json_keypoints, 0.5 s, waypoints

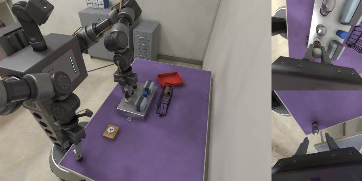R 363 -293 112, -4 -24 -97, 99 -16 0, 57. L 447 74 119, 0 0 -100, 100 -3 0, 26. Camera 722 -500 700, -27 69 -67, 94 34 -3
{"right": {"points": [368.1, -265.2, 228.8, 325.2, -287.1, 112.4, 401.2, -299.8, 112.3]}, "left": {"points": [447.3, 73.8, 238.7, 469.9, 73.0, 118.6, 424.1, 74.3, 118.7]}}

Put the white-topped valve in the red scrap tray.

{"right": {"points": [367.4, -265.3, 228.6, 324.6, -287.2, 112.1, 400.5, -299.9, 112.0]}, "left": {"points": [465.3, 101.4, 320.3, 475.1, 101.1, 200.3, 455.2, 101.7, 200.3]}}
